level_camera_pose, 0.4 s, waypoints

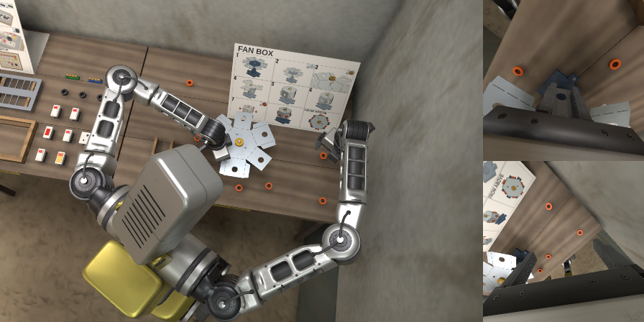R 322 1110 390, 0 100 0, 74 0 -68, 110. L -23 1260 459, 11 99 4, -36 0 93, 28. Base. Camera 1353, 4 95 32, 100 -4 0
R581778347500600500574500432110 L494815365511599504464500593028 B500500500

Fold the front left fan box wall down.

R581778348500600500574500432110 L495814365513599505464500593028
